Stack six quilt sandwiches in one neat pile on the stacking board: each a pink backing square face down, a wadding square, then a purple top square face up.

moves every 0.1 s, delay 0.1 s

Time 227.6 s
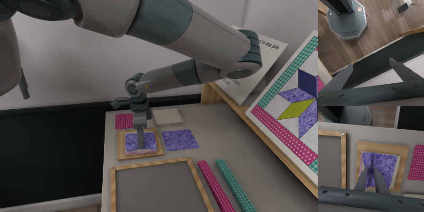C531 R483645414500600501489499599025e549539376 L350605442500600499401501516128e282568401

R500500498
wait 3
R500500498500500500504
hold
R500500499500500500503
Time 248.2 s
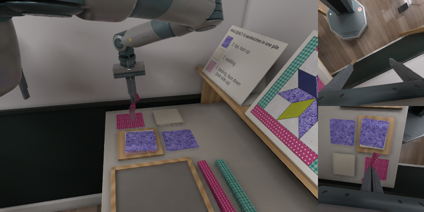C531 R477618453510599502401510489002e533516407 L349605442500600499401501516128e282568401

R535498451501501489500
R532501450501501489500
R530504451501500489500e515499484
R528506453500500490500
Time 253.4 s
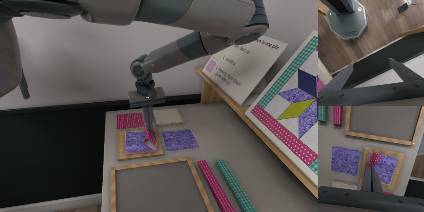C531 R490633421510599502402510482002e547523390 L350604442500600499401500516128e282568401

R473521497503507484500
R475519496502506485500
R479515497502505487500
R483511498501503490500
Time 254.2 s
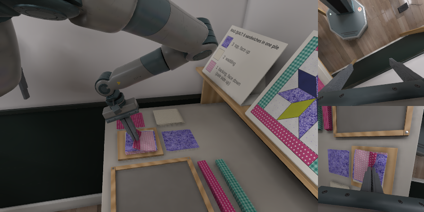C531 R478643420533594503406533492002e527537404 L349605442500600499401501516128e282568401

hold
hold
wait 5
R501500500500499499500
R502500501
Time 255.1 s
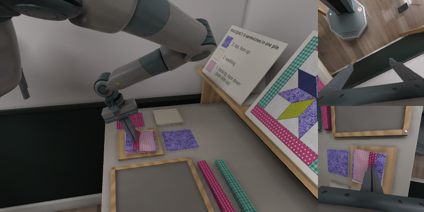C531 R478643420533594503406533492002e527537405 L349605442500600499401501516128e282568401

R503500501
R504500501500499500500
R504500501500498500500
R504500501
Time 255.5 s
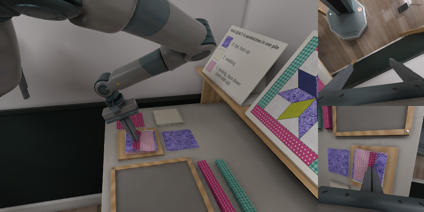C531 R479644421534594504406534491002e527537405 L349605442500600499401501516128e282568401

R504499501500498500500
R504499501
hold
hold
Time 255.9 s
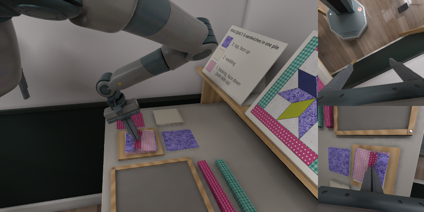C531 R480644421533594504406534489002e528536404 L349605442500600499401501516128e282568401

hold
hold
hold
hold
R501499500
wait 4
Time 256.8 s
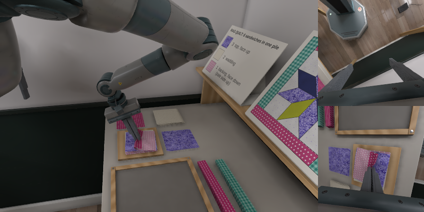C531 R480643422533594504406534489002e528536404 L349605442500600499401501516128e282568401

R500499498
R501499497
hold
R501500497
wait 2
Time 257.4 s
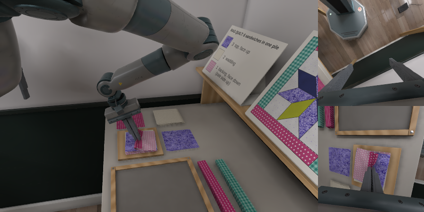C531 R480643421533594504406534489002e528536404 L349605442500600499401501516128e282568401

hold
R502499499500500500514
R503498499
R506497499
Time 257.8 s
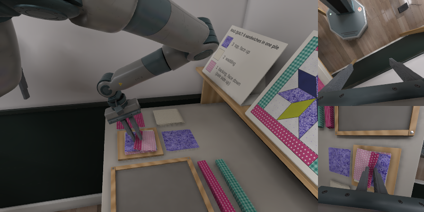C531 R481643421533594504406534489016e529536404 L349605442500600499401501516128e282568401

R508497500501500500516
R510496500
R511496500500500500514
R511495500
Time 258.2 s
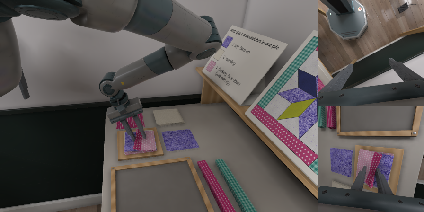C531 R483642421533594505406534489046e531535402 L349605442500600499401501516128e282568401

R509496500500499501511
R504498500500500504500
R498500499499500508514
R494502498499500512500
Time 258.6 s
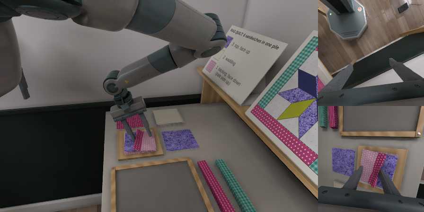C531 R485642421530595504405531489071e534533400 L349605442500600499401501516128e282568401

R490503497498500516515
R489504497498500518500
R489504498498500519509
R489504498498500517500
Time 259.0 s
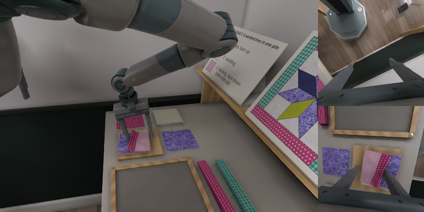C531 R482643421513599502402513488095e540531394 L350605442500600499401501516128e282568401

R490502499499500515500
hold
hold
hold
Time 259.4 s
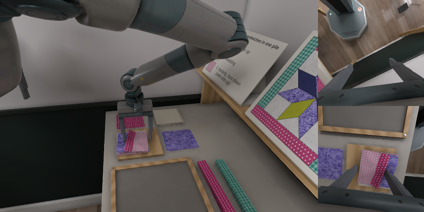C531 R479644421500600500401500488095e544531390 L350605442500600499401501516128e282568401

R499499499500500501500
hold
hold
hold
hold
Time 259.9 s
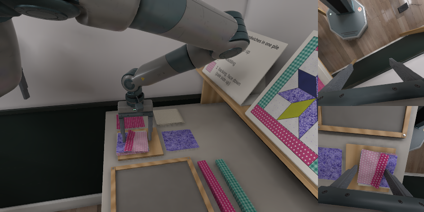C531 R479644421499600500401499488095e544531390 L350605442500600499401501516128e282568401

hold
R497492499500501500492
R493486499500502500460
R485487498501503500460
R479492497501503500476
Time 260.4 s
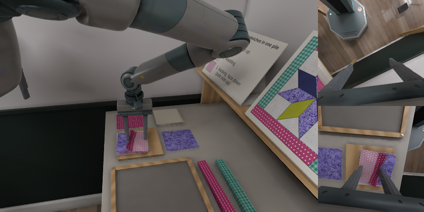C531 R478641421499600500401499490049e544530390 L350605442500600499401501516128e282568401

R482498497
hold
R495500499500501500500
hold
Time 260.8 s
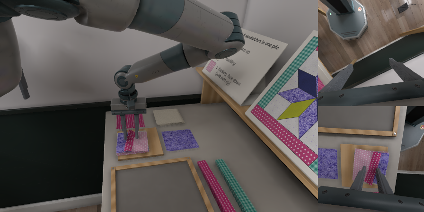C531 R473641420500600501400500492035e542531392 L349605442500600499401501516128e282568401

hold
hold
R500499499
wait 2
R500501498
R499502497
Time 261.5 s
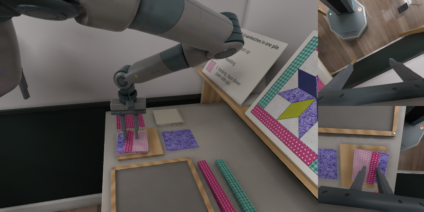C531 R473641420500600501400500492035e542531392 L350605442500600499401501516128e282568401

R499504497
R498505497
R498506498
R497506498
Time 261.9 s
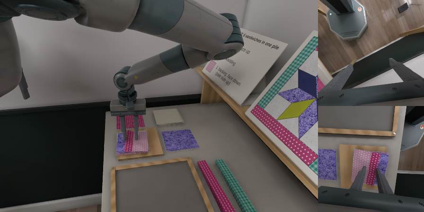C531 R473642419500600501400500492035e541533392 L350605442500600499401501516128e282568401

R496505498
R496504498
hold
hold
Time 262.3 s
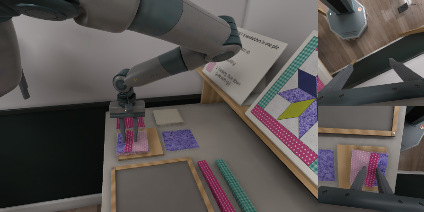C531 R471644419500600501400500492035e540534393 L349605442500600499401501516128e282568401

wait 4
R500500499
hold
hold
R500500499
hold
R500500499
R500500499
R500501499
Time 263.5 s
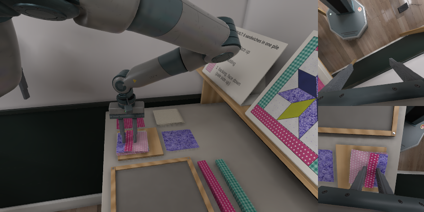C531 R471645419500600501400500492035e540534393 L349605442500600499401501516128e282568401

hold
R500501500
hold
hold
R500500499
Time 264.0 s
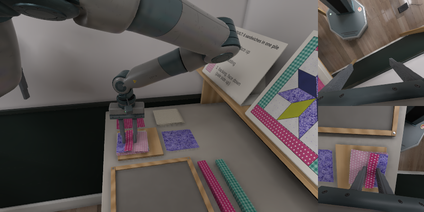C531 R471645419500600501400500492035e540535393 L349605442500600499401501516128e282568401

R500501499
hold
R500501499
R500499499
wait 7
R501500500
R502500500500499500500
R504500501
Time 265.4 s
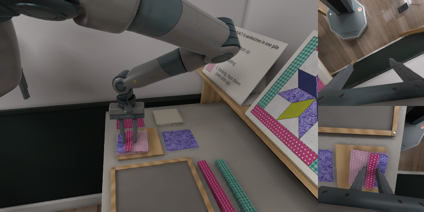C531 R471645419500600501400500492035e540535393 L349605442500600499401501516128e282568401

R505500501
R506500502500499500500
R507499502
R507500503500498500500
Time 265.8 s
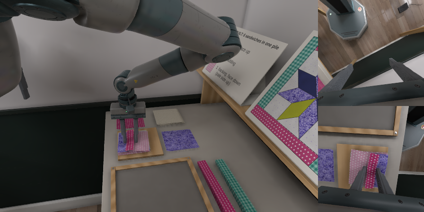C531 R473645420499600501400499491035e541534392 L349605442500600499401501516128e282568401

R508500503
R507500503
R507499503500499500500
R507499502500499500500
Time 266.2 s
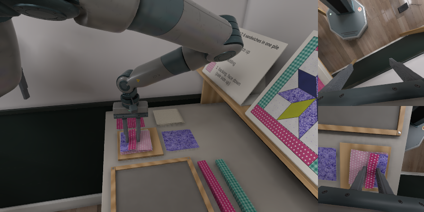C531 R475645421499600501401499489035e542533392 L349605442500600499401501516128e282568401

R507499502500498500500
R506499502
R505499501
R504500501
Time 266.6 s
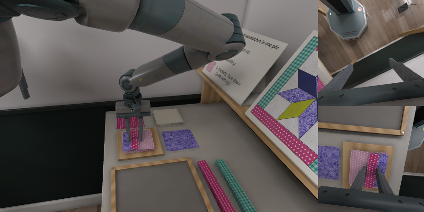C531 R477645422499600500401499488035e542532391 L350605442500600499401501516128e282568401

R503500500
R502500500
hold
hold
